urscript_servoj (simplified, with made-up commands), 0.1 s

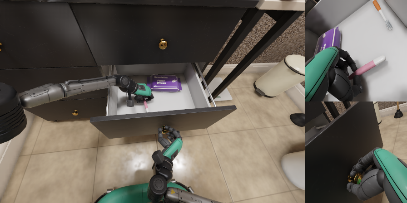R joints 20 30 -64 119 -62 -97 167, 436 -120 482, 85 14 -51, 16 -99 0, 18, tips 16 24 124, 21 51 124, 3 62 125, -12 54 121, -28 57 109. L joints 99 14 -107 60 113 -31 -49, 627 -46 406, 0 1 -100, -21 98 0, 2, tips 18 -34 106, 19 -58 107, 7 -45 63, -10 -43 56, -22 -41 51. Torso joints 10. Base. Head -8 30. Camera 300 -12 974, 49 -12 -86, -12 -99 7
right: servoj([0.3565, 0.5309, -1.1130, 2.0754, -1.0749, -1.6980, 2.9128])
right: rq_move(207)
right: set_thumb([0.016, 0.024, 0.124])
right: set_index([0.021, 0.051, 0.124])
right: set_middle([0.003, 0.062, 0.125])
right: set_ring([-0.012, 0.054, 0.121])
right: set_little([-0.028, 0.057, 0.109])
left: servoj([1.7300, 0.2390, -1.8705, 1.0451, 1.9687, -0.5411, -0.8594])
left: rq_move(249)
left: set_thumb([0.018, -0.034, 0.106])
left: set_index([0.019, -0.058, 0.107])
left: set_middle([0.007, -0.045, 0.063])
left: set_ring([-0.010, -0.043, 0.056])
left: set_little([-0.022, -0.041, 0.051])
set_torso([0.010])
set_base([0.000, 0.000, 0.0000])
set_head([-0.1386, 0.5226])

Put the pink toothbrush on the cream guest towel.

right: servoj([0.3531, 0.5376, -1.1113, 2.0807, -1.0701, -1.6998, 2.9108])
right: rq_move(247)
right: set_thumb([0.013, 0.055, 0.112])
right: set_index([0.021, 0.049, 0.123])
right: set_middle([0.004, 0.051, 0.118])
right: set_ring([-0.011, 0.050, 0.119])
left: servoj([1.7510, 0.2415, -1.8927, 1.0592, 1.9888, -0.5344, -0.8535])
left: rq_move(255)
left: set_thumb([0.018, -0.037, 0.104])
left: set_index([0.020, -0.053, 0.105])
left: set_little([-0.021, -0.041, 0.051])
set_base([0.000, 0.000, -0.0001])
